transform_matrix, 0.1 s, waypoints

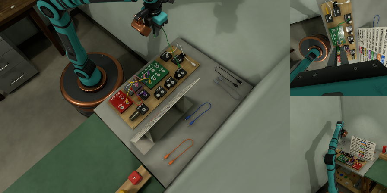R 531 371 384, -1 5 -100, 98 20 0, 11. Camera 1059 23 1019, -39 18 -90, 55 84 -7
matrix: -0.196 0.981 -0.010 0.531 0.979 0.196 0.051 0.371 0.052 0.000 -0.999 0.384; gripper: 0.011

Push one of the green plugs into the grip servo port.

matrix: -0.199 0.980 -0.002 0.524 0.979 0.199 0.047 0.367 0.047 0.007 -0.999 0.382; gripper: 0.000
